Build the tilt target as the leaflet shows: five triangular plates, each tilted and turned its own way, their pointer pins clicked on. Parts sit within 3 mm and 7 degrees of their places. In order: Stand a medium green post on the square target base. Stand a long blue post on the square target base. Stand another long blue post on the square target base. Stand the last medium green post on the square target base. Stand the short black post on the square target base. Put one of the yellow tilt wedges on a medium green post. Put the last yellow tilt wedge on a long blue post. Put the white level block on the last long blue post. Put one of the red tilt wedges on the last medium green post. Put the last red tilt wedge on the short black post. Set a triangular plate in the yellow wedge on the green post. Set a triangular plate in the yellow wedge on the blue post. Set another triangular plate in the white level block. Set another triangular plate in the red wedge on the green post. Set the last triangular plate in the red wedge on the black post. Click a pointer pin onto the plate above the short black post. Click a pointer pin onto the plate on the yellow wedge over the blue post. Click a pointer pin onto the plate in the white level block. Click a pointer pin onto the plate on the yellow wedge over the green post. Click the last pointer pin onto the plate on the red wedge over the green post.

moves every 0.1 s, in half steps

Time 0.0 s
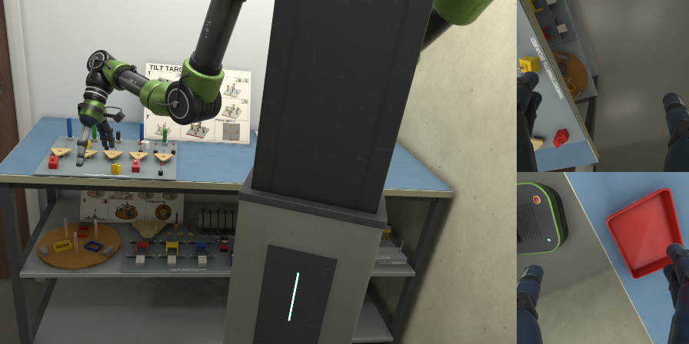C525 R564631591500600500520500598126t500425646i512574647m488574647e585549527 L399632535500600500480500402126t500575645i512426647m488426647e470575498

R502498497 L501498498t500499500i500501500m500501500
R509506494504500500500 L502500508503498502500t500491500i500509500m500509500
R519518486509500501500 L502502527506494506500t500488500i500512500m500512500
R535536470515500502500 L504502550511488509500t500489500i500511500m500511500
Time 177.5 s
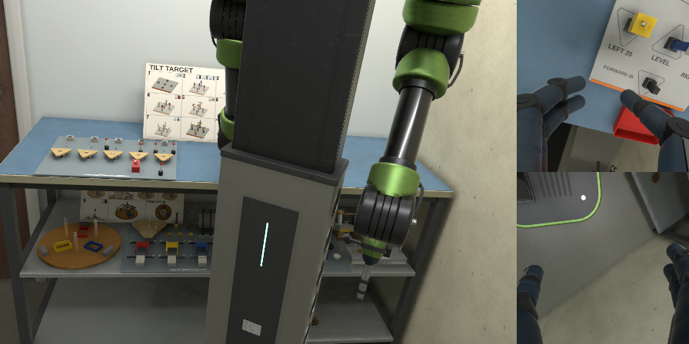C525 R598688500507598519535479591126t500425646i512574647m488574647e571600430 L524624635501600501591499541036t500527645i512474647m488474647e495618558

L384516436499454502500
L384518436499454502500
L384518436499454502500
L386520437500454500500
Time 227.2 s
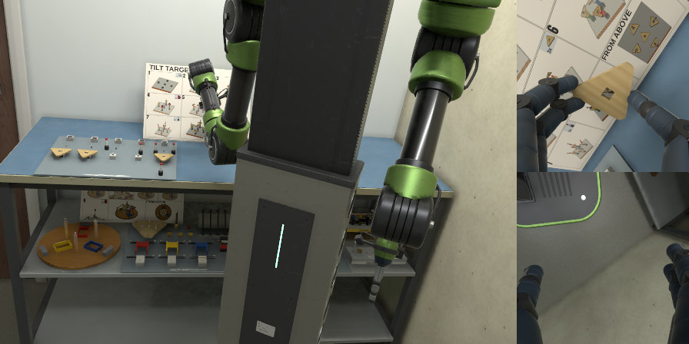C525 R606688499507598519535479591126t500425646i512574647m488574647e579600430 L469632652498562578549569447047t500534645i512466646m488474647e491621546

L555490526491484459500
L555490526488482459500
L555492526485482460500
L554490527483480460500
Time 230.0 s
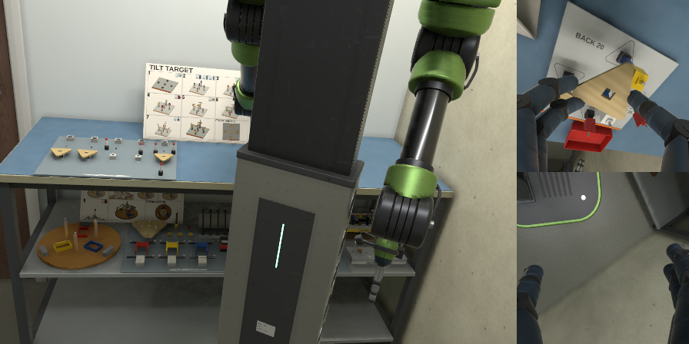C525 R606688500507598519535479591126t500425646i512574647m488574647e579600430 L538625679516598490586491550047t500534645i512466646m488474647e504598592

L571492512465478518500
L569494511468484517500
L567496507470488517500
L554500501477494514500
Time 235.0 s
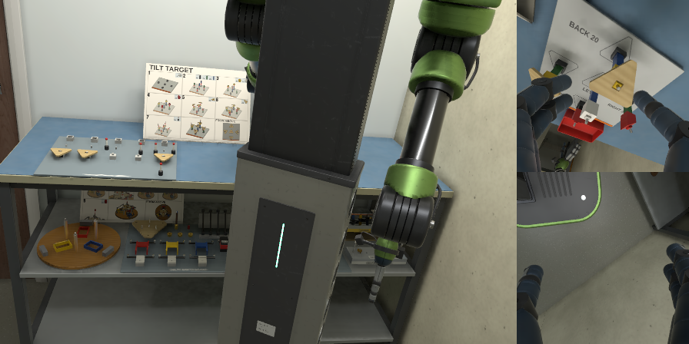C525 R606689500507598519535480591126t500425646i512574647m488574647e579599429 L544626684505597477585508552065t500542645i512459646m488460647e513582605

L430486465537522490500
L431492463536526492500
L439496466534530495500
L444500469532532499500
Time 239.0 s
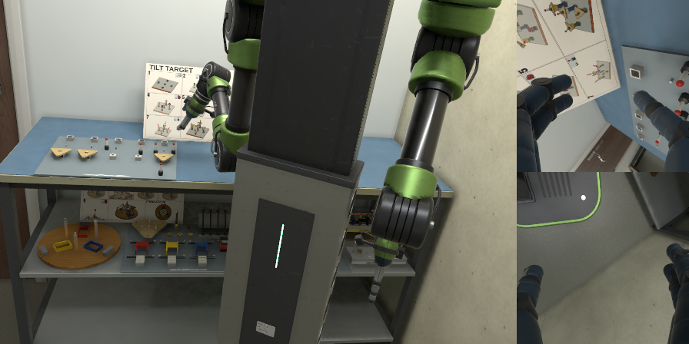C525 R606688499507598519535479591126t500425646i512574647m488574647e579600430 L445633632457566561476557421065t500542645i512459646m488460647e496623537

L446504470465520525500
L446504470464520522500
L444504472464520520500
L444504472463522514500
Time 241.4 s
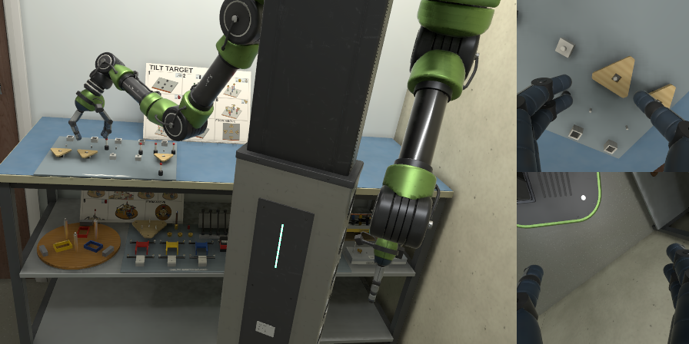C525 R606688499507598519535479591126t500425646i512574647m488574647e579600430 L375644594501600500418501443065t500542645i512459646m488460647e458609557

L471514482
hold
hold
hold
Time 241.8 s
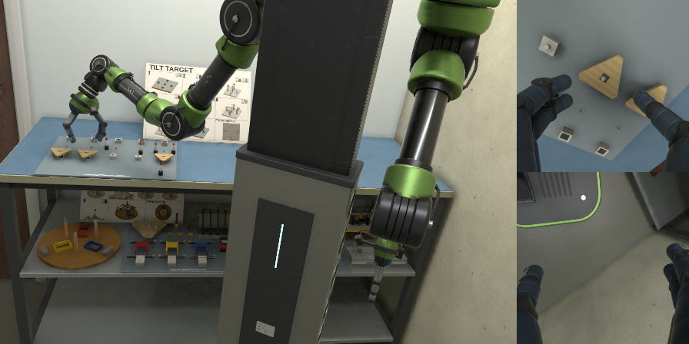C525 R606688499508598519535479591126t500425646i512574647m488574647e579600430 L372646592501600500418501443065t500542645i512459646m488460647e456609556

hold
hold
L503498502
hold
hold
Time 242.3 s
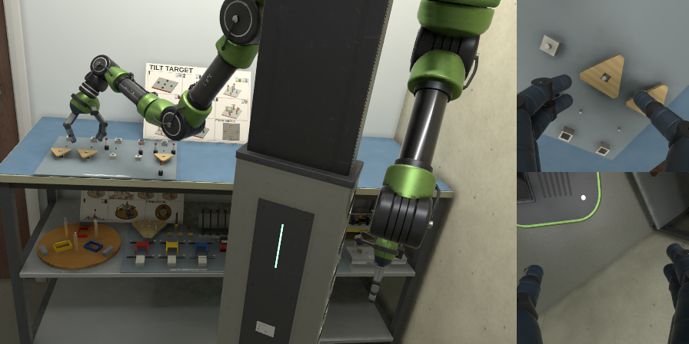C525 R606688499508598519535479591126t500425646i512574647m488574647e579600430 L372646593500600500418500443065t500542645i512459646m488460647e457609556

L503498499
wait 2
L501516498
L502536497500498500500
L502554497
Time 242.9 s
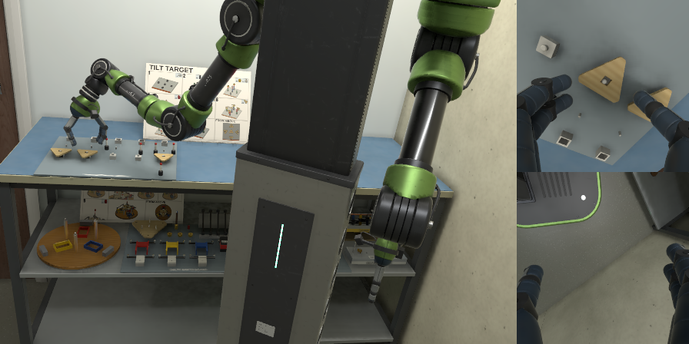C525 R606688499507598519535479591126t500425646i512574647m488574647e579600430 L372649593501600500418500443065t500542645i512459646m488460647e457609556

L501558498
L503548499
L503532499
L503516499
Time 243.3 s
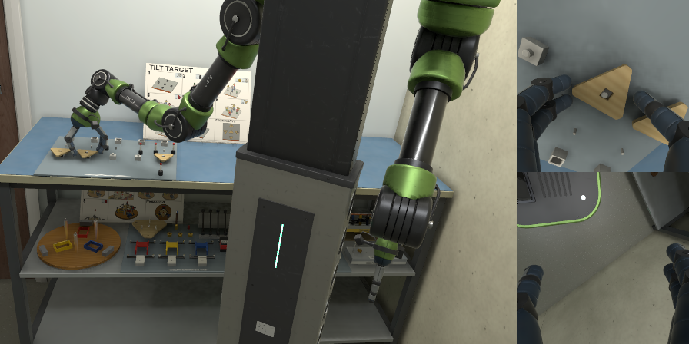C525 R606688499508598519535479591126t500425646i512574647m488574647e579600430 L372658593501600500418500443065t500542645i512459646m488460647e458610555

hold
hold
Lt500496500i500504500m500504500
Lt500495500i500505500m500505500
Lt500495500i500505500m500505500
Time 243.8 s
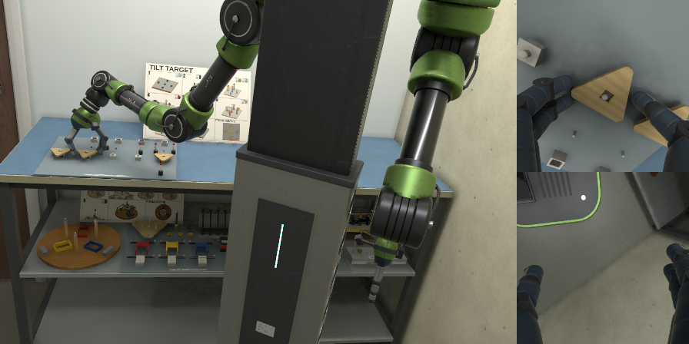C525 R606688499508598519535479591126t500425646i512574647m488574647e579600430 L372658593500600500418500443060t500539645i512462646m488462647e458610555

Lt500495500i500505500m500505500
Lt500495500i500505500m500505500
Lt500495500i500505500m500505500
Lt500495500i500501500m500506500
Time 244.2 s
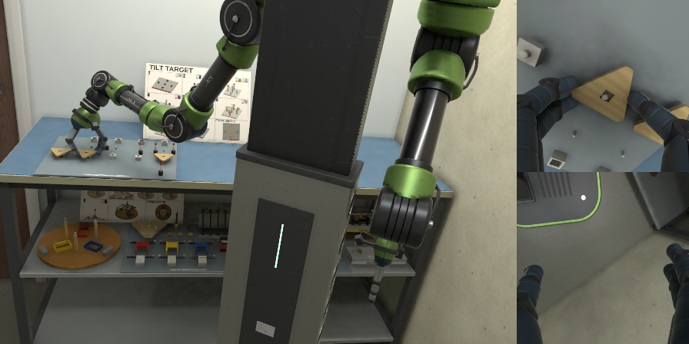C525 R606688499508598519535479591126t500425646i512574647m488574647e579600430 L372658593500600500418500443050t500534645i512467647m488467647e458610555

Lt500501500i500499500
Lt500501500m500506499
Lm500506499
Lm500506499
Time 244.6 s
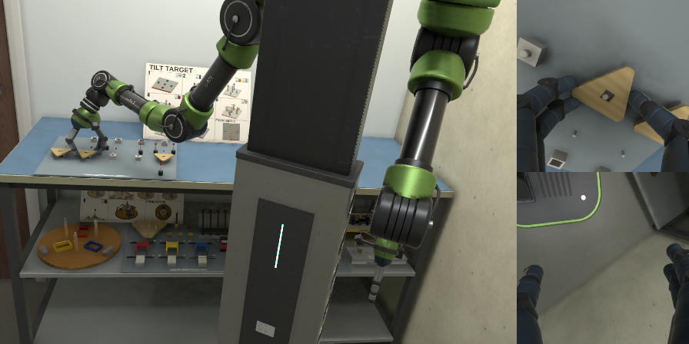C525 R606688499508598519535479591126t500425646i512574647m488574647e579600430 L372658593500600500418500443051t500535645i512465647m488470647e458610555

Lt500498500i500502500m500501500
Lt500494499i500505499m500503499
Lt500492499i500507499m500505499
Li500506499
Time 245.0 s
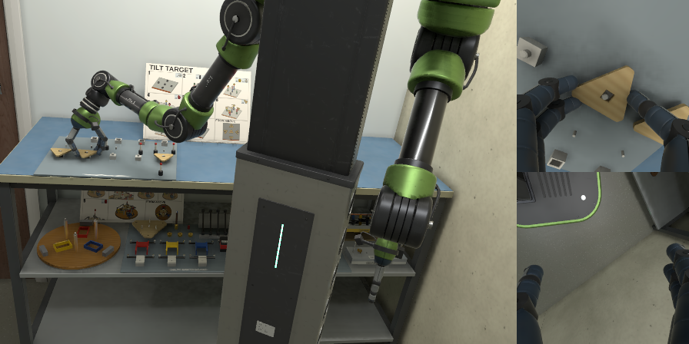C525 R606688499508598519535479591126t500425646i512574647m488574647e579600430 L372658593500600500418500443049t500534645i512466646m488470647e458610555

Lt500493499i500506500m500506499
Lm500507499
hold
Li500506499
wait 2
L501492498
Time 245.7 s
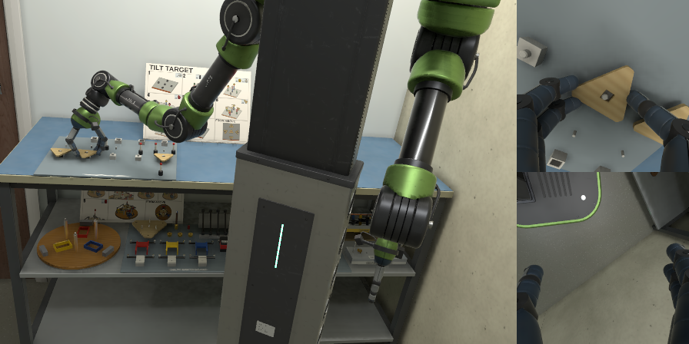C525 R606688499508598519535479591126t500425646i512574647m488574647e579600430 L372658593500600500418500443048t500533645i512467647m488471647e458610555

L501482498
L501462498
L503444499501500503500
L508438503506500513500
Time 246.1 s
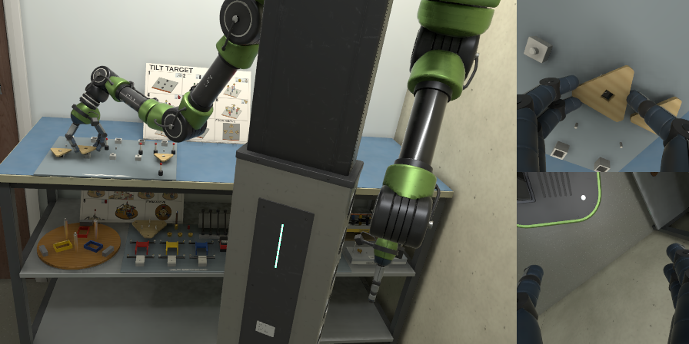C525 R606688499508598519535479591126t500425646i512574647m488574647e579600430 L372654593500600500418500443048t500534645i512467647m488471647e458610555

L516442508513498525500
L528448516519496533500
L537450524521492537500
L546456529524488537500
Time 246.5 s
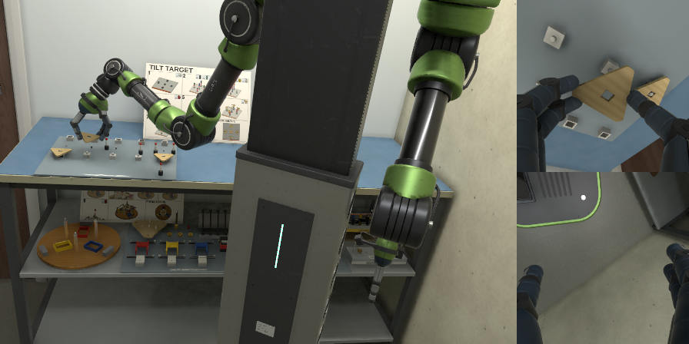C525 R606688499508598519535479591126t500425646i512574647m488574647e579600430 L376643595482598509420491440048t500534645i512467647m488471647e466614552

L552462533528482534500
L557468537532478528500
L560472536533476523500
L561478534534476517500
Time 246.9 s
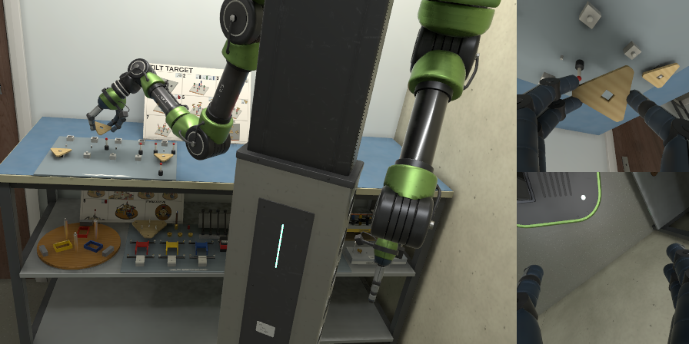C525 R606688499508598519535479591126t500425646i512574647m488574647e579600430 L384637602462590523430489429048t500534645i512467647m488471647e477619547

L561482531536474514500
L561484531537474509500
L561484531539472506500
L561486531539474501500
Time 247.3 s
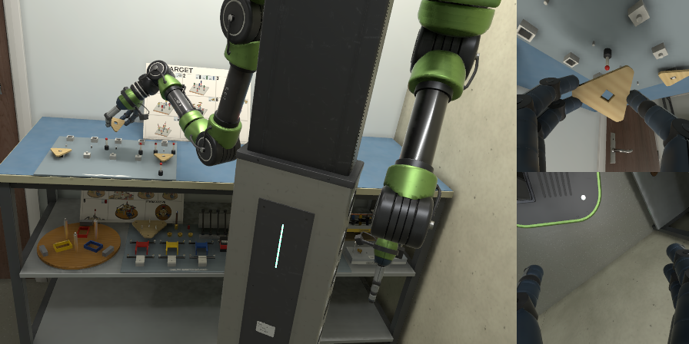C525 R606688499508598519535479591126t500425646i512574647m488574647e579600430 L395634608451580535443501418048t500534645i512467647m488471647e485621544

L562488530540476497500
L563488531541478495500
L564488529540478493500
L565490528541478488500
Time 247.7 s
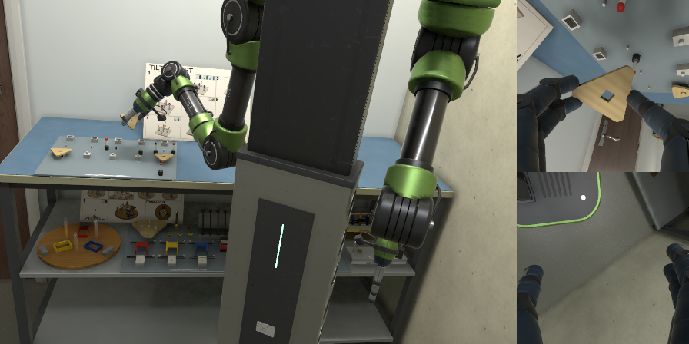C525 R606688499508598519535479591126t500425646i512574647m488574647e579600430 L405632614446571546456523413048t500534645i512467647m488471647e490622540

L565490528540480485500
L565492528540482483500
L565492528539482480500
L567492529538482477500
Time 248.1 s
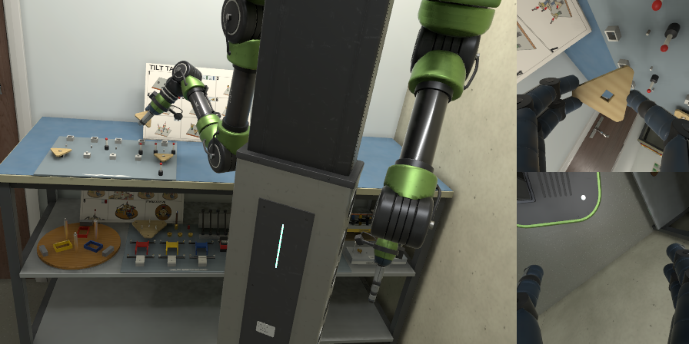C525 R606688499507598519535479591126t500425646i512574647m488574647e579600430 L417630620446563556470547417048t500534645i512467647m488471647e493623537

L568492527537484476500
L567494526536486473500
L567492526534486472500
L568492524532486468500
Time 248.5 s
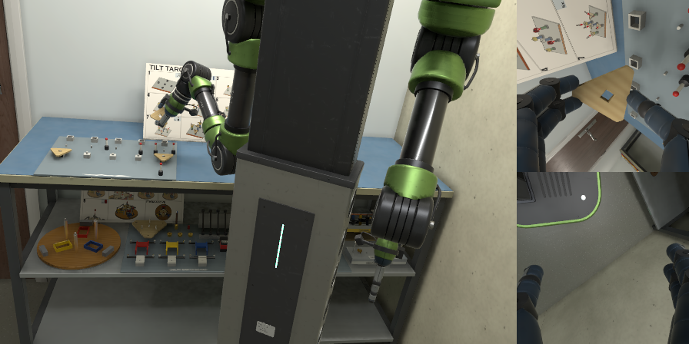C525 R606688499507598519535479591126t500425646i512574647m488574647e579600430 L429629625450558564487568428048t500534645i512467647m488471647e496623534

L568494524530488464500
L568494524528488463500
L568494524526488462500
L568494524525488461500
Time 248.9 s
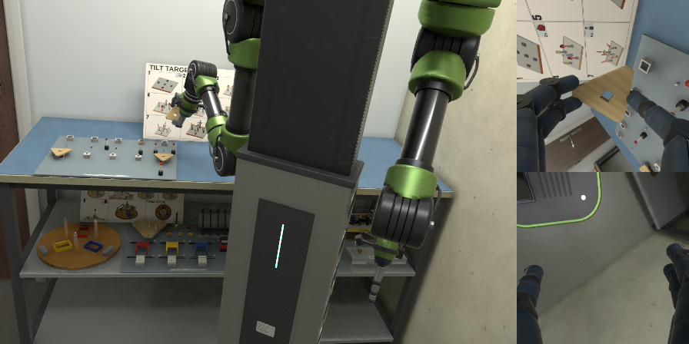C525 R606688499507598519535479591126t500425646i512574647m488574647e579600430 L441628630456556570508581441048t500534645i512467647m488471647e497623532

L567494521523488460500
L567494521520488458500
L567494521518488457500
L569494522515488458500
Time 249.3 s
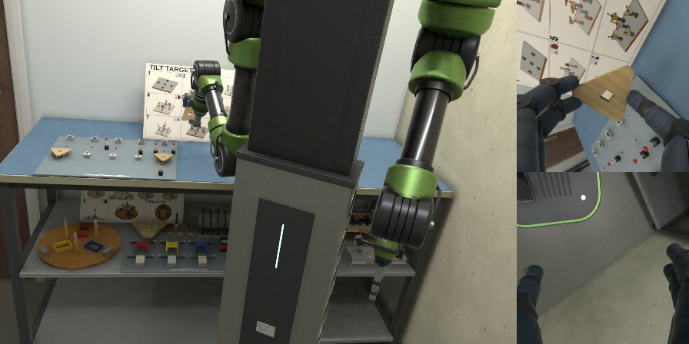C525 R606688499507598519535479591126t500425646i512574647m488574647e579600430 L453627634464556574533582454048t500534645i512467647m488471647e497623532

L568496520514488456500
L568496520512488455500
L568496520507488455500
L568494520505488456500
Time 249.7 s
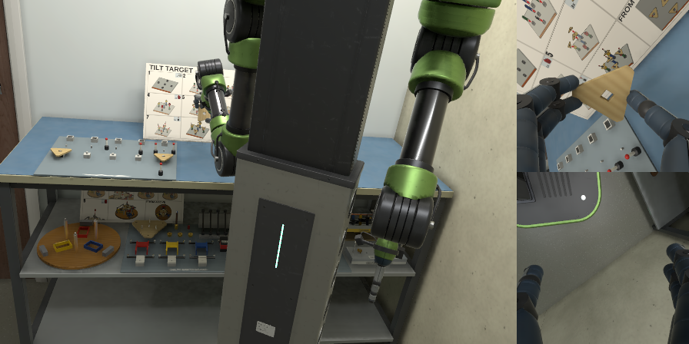C525 R606688499507598519535479591126t500425646i512574647m488574647e579600430 L465626638473559576557573464048t500534645i512467647m488471647e497623532

L568494520503486454500
L569494518500486455500
L569496518499484454500
L569496518497484456500
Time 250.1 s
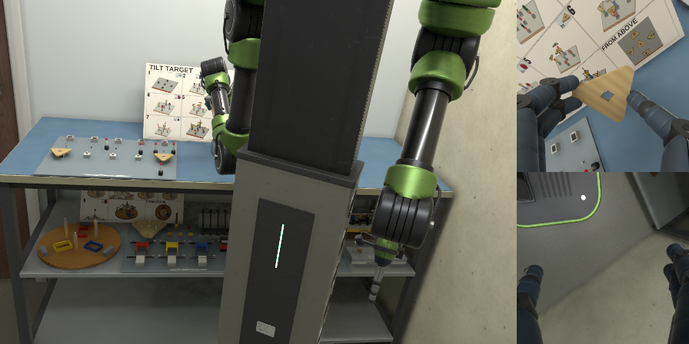C525 R606688499507598519535479591126t500425646i512574647m488574647e579600430 L477626641483565574578555470048t500534645i512467647m488471647e497623535

L569496518495482456500
L570494516491482459500
L570494516488480459500
L570494516487480461500
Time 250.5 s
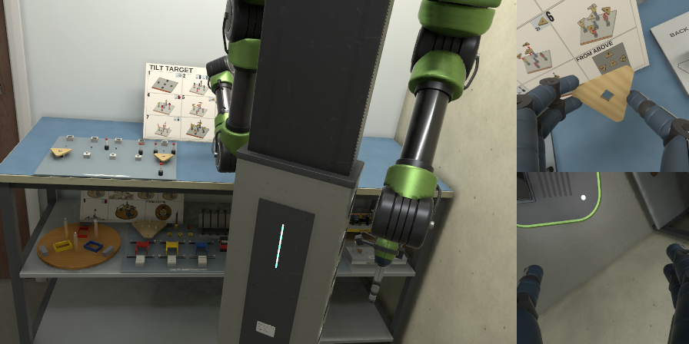C525 R606688499507598519535479591126t500425646i512574647m488574647e579600430 L490625645492571570592532479048t500534645i512467647m488471647e496623537

L571496515486478463500
L571496515483476463500
L571496515480476464500
L571496515479474465500
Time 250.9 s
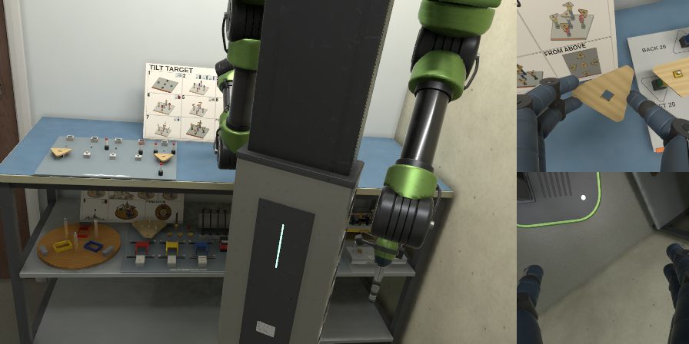C525 R606688499507598519535479591126t500425646i512574647m488574647e579600430 L501625647498578563599511489048t500534645i512467647m488471647e497622541

L572496513478474467500
L573496511478472472500
L573496511477470473500
L573496511475468477500
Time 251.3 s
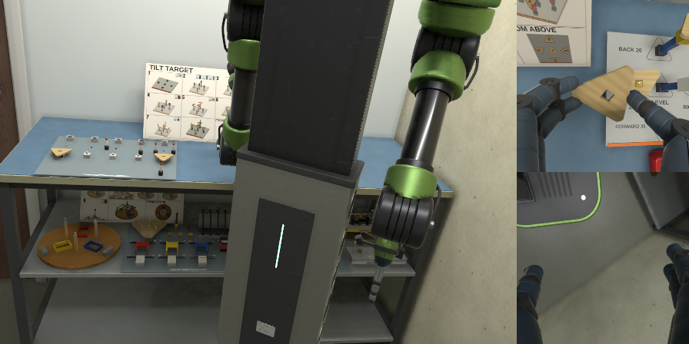C525 R606688499507598519535479591126t500425646i512574647m488574647e579600430 L515624650505586550599490508048t500534645i512467647m488471647e498622546

L573496511473468478500
L573496511472468480500
L575496510473468483500
L576496508471466486500
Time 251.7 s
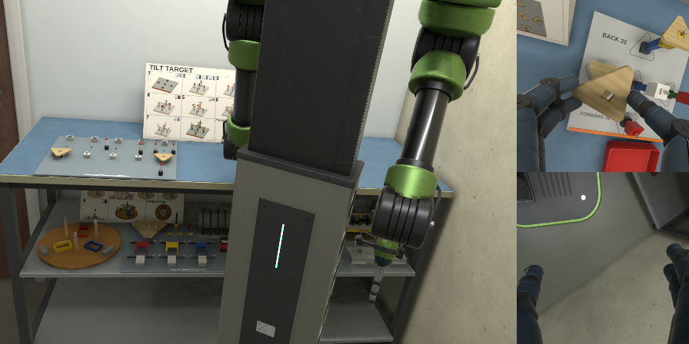C525 R606688499507598519535479591126t500425646i512574647m488574647e579600430 L528624652507593536593481530048t500534645i512467647m488471647e501620553

L579498506470466491500
L587498505468468494500
L593498507465470499500
L594500505465476503500
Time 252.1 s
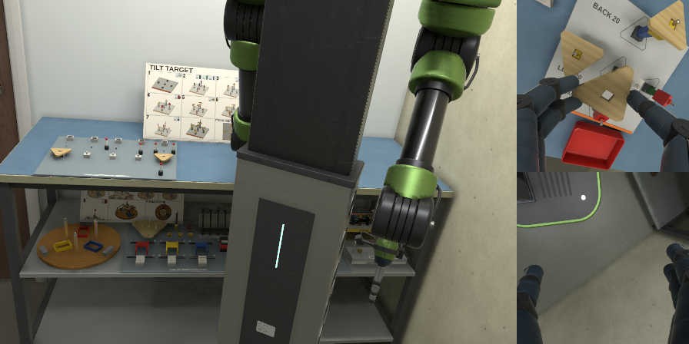C525 R606688499507598519535479591126t500425646i512574647m488574647e579600430 L543624653506598519584485552048t500534645i512467647m488471647e507617562

L588504504467482507500
L570510502476490508500
L549512501482494505500
L526510500491498504500
